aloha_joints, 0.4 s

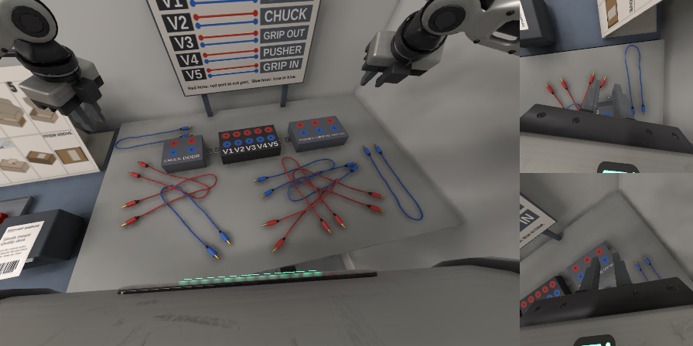R joints 99 64 -92 114 64 -80 -112, 509 -302 228, 55 -15 -82, -26 -97 0, 24. L joints 94 62 -90 101 78 -100 -65, 455 369 182, 6 28 -96, 98 -21 0, 23. Torso joints 421. Base. Head -3 57. Camera 109 -4 461, 54 -3 -84, -6 -100 0
[1.646, 1.081, -1.579, 1.757, 1.358, -1.751, -1.131, 0.21, 1.722, 1.115, -1.599, 1.997, 1.117, -1.395, -1.962, 0.21, 0.421, 0.000, 0.000, 0.000, -0.059, 1.001]

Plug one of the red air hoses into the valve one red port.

[1.635, 1.077, -1.590, 1.665, 1.505, -1.715, -0.737, 0.21, 1.725, 1.114, -1.597, 1.996, 1.120, -1.399, -1.964, 0.21, 0.420, 0.000, 0.000, 0.000, -0.057, 0.998]
